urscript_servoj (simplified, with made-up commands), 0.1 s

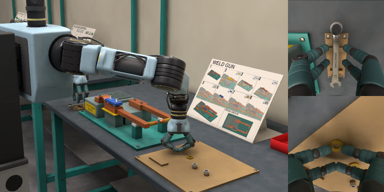R joints 80 53 -109 94 -100 74 -94, 444 -295 -5, -11 -13 -99, 75 -66 0, 15, tips 19 -15 109, 19 16 109, -19 6 107, -19 -6 107. L joints 98 72 -122 93 -89 65 103, 449 426 40, 0 0 -100, 11 99 0, 27, tips 19 22 131, 19 -22 131, -19 -22 131, -19 22 131. Torso joints 765. Base. Camera -527 -1288 611, 61 75 -27, 78 -63 1
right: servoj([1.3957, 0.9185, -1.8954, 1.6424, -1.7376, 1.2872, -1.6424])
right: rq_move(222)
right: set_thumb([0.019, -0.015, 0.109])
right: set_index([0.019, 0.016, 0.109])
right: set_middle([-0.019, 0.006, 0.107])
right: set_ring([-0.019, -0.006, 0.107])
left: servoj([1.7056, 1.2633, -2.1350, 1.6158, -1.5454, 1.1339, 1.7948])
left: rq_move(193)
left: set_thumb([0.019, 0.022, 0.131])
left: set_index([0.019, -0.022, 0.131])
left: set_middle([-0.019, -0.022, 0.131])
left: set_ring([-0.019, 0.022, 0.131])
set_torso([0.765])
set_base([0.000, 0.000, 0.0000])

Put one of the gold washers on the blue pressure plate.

right: servoj([1.4166, 0.9346, -1.8871, 1.6693, -1.7297, 1.3128, -1.6386])
right: rq_move(255)
right: set_thumb([0.019, -0.012, 0.108])
right: set_index([0.019, 0.012, 0.107])
right: set_middle([-0.019, 0.005, 0.107])
right: set_ring([-0.019, -0.005, 0.107])
left: rq_move(192)
left: set_ring([-0.019, 0.022, 0.132])
set_base([0.000, 0.000, -0.0002])
